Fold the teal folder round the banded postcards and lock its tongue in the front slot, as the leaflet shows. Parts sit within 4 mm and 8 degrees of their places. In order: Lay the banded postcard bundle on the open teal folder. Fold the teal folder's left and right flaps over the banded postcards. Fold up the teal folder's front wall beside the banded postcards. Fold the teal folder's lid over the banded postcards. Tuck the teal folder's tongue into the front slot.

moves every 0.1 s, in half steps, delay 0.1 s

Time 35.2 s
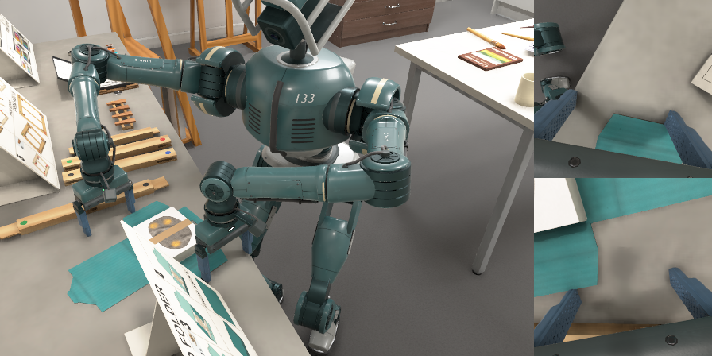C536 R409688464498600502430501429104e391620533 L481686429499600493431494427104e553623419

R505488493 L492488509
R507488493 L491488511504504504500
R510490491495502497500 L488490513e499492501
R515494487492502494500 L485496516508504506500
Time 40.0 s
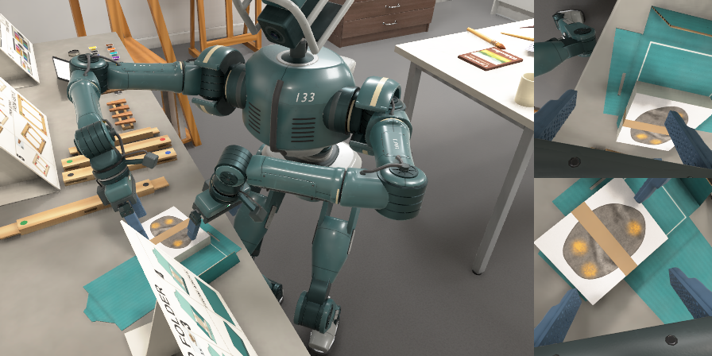C536 R434676444531594489534479408104e394622520 L473676449469592524432496427104e559629417

R527518503512454511500 L499506511504500504500
R520524504516462512500 L498506507
R514522501519470510500
R507520499517484507500
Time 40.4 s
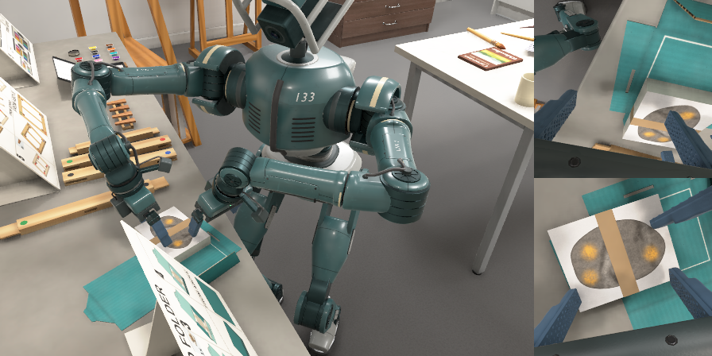C536 R440679444524597509565491424104e399621508 L472677452466590527432496427104e561630417

R503518500511494503500
R500512500
hold
R500504500500502500500
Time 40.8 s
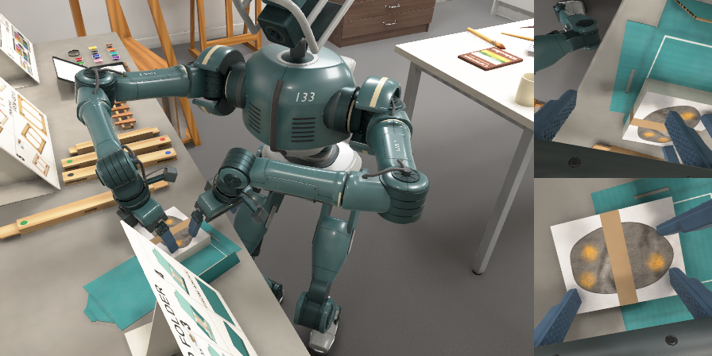C536 R441682444520596519571499429104e402622502 L472677452466590527432496427104e560630417

hold
hold
R500490497500500500506 L539476478492500491480
R500480497 L578452455483500483500
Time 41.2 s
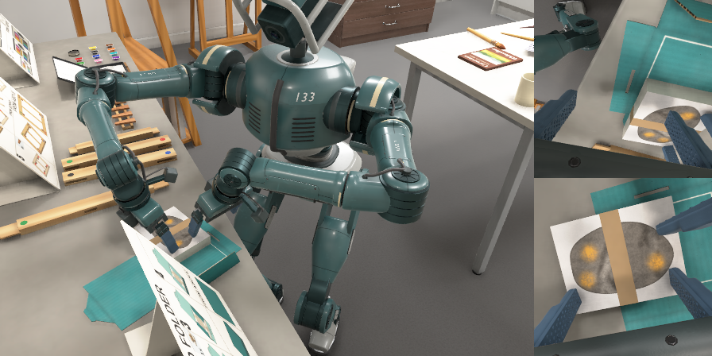C536 R441682444520596520570500429104e403622502 L473677452467591526432496427104e560630417

R504478502499506501500 L598446445477500480500
R507488505497514503500 L601454445477500477500
R510494505494532505500e495482518 L601460442477500477500
R512494505492548509500 L600462441477500477500e563462516
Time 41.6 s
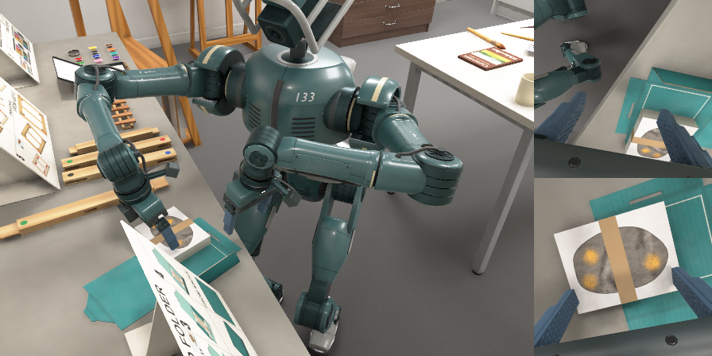C536 R442679444520597517565500424110e402620503 L494666440481598511432495427084e573621418

R514492506494556511500 L585468451477500477500
R514490506494558511500 L562474464479500479500
R512492505492560512500 L532488479487500485500
R512492505491558511500 L510496494
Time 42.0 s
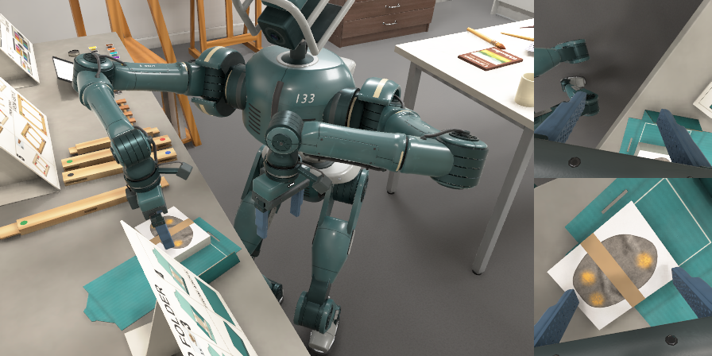C536 R445677446516599504528499404110e401616508 L509660431495600496431494428084e583615421

R512492505491558511500
R511492506494558511500e508468509
R509490508494558511500
R509490508492558512500
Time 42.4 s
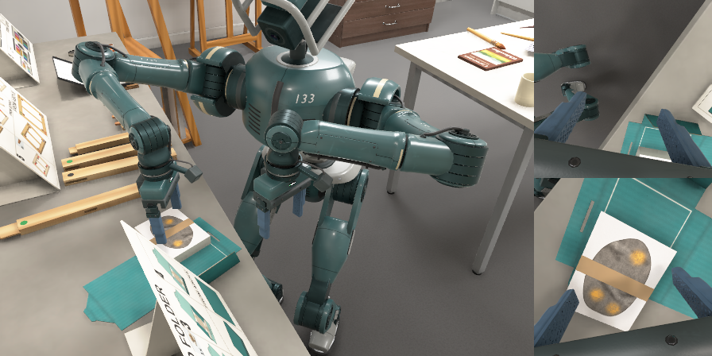C536 R448675448506600493486494401110e402610511 L510660431497600495431494428084e583614421

R509496508492560512500
R509500508494560511500
R505504506494558511500
R501506504494554511500
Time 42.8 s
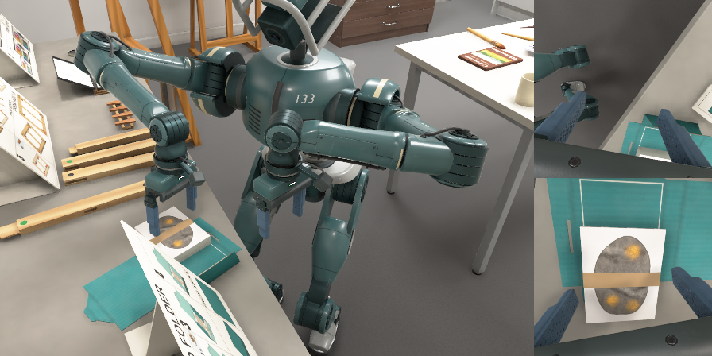C536 R450675449493599488446486417110e405604510 L510660431497600495431494428084e583614421

R499504501495534507500e515480490
R500500500497512503500
R500500500 L500500500
hold
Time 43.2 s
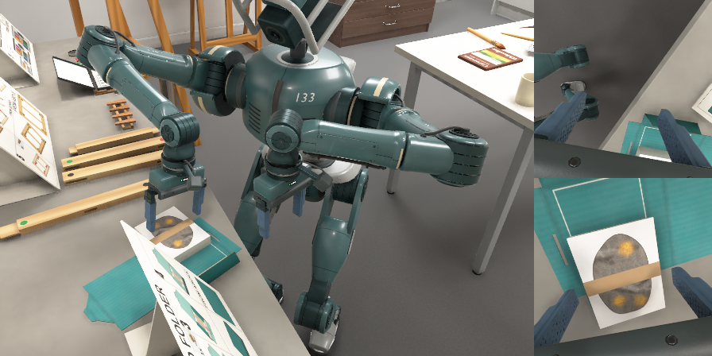C536 R451675450486598487431481430110e408600508 L510660431497600495431494428084e583614421

hold
hold
R497528503
R493552507500502500500
R490542501
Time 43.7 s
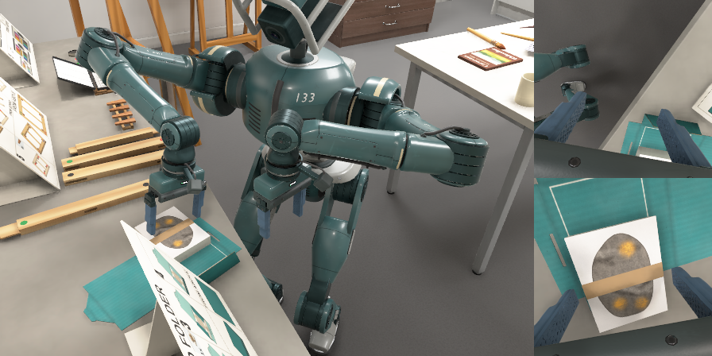C536 R450679450486598487431481430110e408601507 L510660431497600495431494428084e583614421

R489520494501500499500
R492512491508500491500
R497516494515500484500
R500520497517500483500
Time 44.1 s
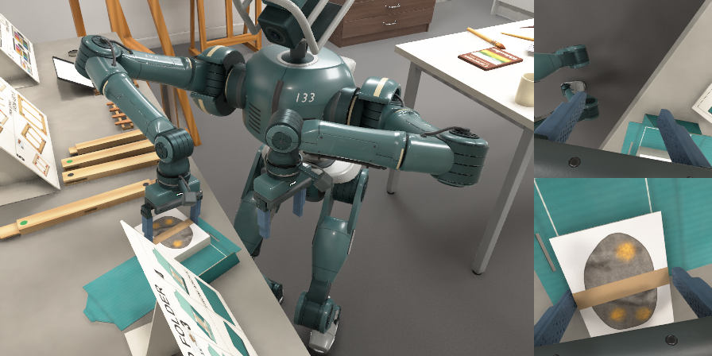C536 R448684449490599491430487430110e406605506 L510660431497600495431494428084e583614421

R500520500515500484500
R499512501509500489500
hold
R500500500
